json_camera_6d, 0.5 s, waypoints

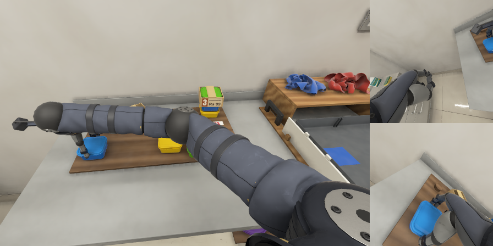R -333 74 611, 2 78 63, -11 -62 78, 83, tips 15 -3 124, 24 95 125, 6 95 125, -10 42 56, -22 42 51. L -544 141 278, 2 78 62, 58 50 -64, 0, tips 33 -78 95, 28 -110 122, 5 -40 64, -10 -37 59, -22 -38 55. Base. Head -34 40. Camera 502, 0 -77 -64
{"right": {"position": [-0.333, 0.074, 0.611], "rotation": [-0.994, 0.086, -0.068, -0.107, -0.622, 0.775], "gripper": 0.083, "thumb": [0.015, -0.003, 0.124], "index": [0.024, 0.095, 0.125], "middle": [0.006, 0.095, 0.125], "ring": [-0.010, 0.042, 0.056], "little": [-0.022, 0.042, 0.051]}, "left": {"position": [-0.544, 0.141, 0.278], "rotation": [0.816, -0.373, 0.442, 0.578, 0.501, -0.644], "gripper": 0.000, "thumb": [0.033, -0.078, 0.095], "index": [0.028, -0.110, 0.122], "middle": [0.005, -0.040, 0.064], "ring": [-0.010, -0.037, 0.059], "little": [-0.022, -0.038, 0.055]}, "base": [0.000, 0.000, 0.000], "head": [-0.599, 0.698]}

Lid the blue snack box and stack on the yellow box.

{"right": {"position": [-0.333, 0.080, 0.616], "rotation": [-0.993, 0.106, -0.051, -0.108, -0.640, 0.761], "gripper": 0.068, "thumb": [0.015, 0.015, 0.125], "index": [0.023, 0.088, 0.126], "middle": [0.006, 0.088, 0.125], "ring": [-0.011, 0.042, 0.056], "little": [-0.022, 0.042, 0.051]}, "left": {"position": [-0.544, 0.141, 0.278], "rotation": [0.816, -0.373, 0.442, 0.578, 0.501, -0.644], "gripper": 0.000, "thumb": [0.033, -0.078, 0.095], "index": [0.028, -0.110, 0.122], "middle": [0.005, -0.040, 0.065], "ring": [-0.010, -0.037, 0.059], "little": [-0.022, -0.038, 0.055]}, "base": [0.000, 0.000, 0.000], "head": [-0.599, 0.697]}
